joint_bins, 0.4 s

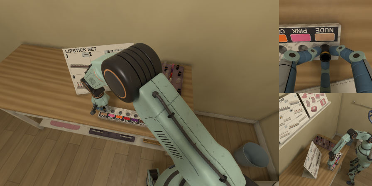R joints -43 51 84 -6 41 3, 412 398 50, 0 0 -100, 72 70 0, 16, tips 0 -17 146, 14 8 147, -13 7 146. Torso joints 305. Base. Head -3 56. Camera 41 206 746, 56 -3 -83, -5 -100 0

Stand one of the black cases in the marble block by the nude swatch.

128 130 127 128 126 128 3 128 130 127 126 126 127 130 126 127 128 128 128 128 128 128
